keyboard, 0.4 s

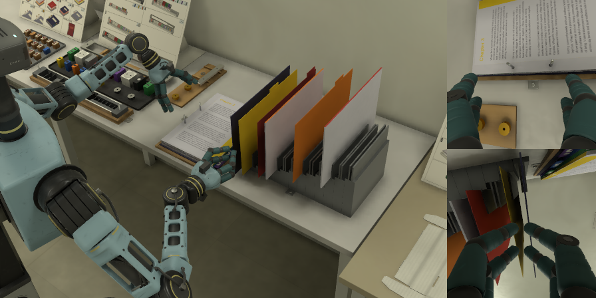R -58 1094 1175, 63 2 77, -76 -14 63, 6, tips 18 -11 131, 19 11 131, -19 11 131, -19 -11 131. L -220 1116 1510, 53 84 -15, -60 24 -76, 112, tips 19 66 131, 19 -66 131, -19 -66 131, -19 66 131. Base. Camera 1211, -5 67 74, 100 7 0

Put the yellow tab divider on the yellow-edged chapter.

R> d5 r2 s4 k2 l2
